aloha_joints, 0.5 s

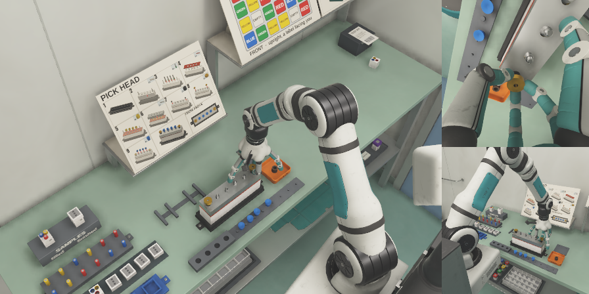R joints 23 34 108 0 39 11, 530 -197 126, 0 0 -100, 83 -55 0, 21, tips 0 -17 146, 89 -29 145, 12 15 146, -11 16 146, -89 -29 145. Torso joints 791. Camera -5 597 1409, 41 -48 -78, -76 -65 0
[0.399, 0.585, 1.885, 0.002, 0.674, 0.185, 0.13, 0.000, -0.017, 0.146, 0.089, -0.029, 0.145, 0.012, 0.015, 0.146, -0.011, 0.016, 0.146, -0.089, -0.029, 0.145, 0.791]

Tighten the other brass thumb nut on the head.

[0.401, 0.585, 1.883, 0.007, 0.678, 1.242, 0.04, 0.000, -0.003, 0.138, 0.090, -0.029, 0.145, 0.002, 0.008, 0.140, -0.004, 0.004, 0.139, -0.089, -0.029, 0.145, 0.791]
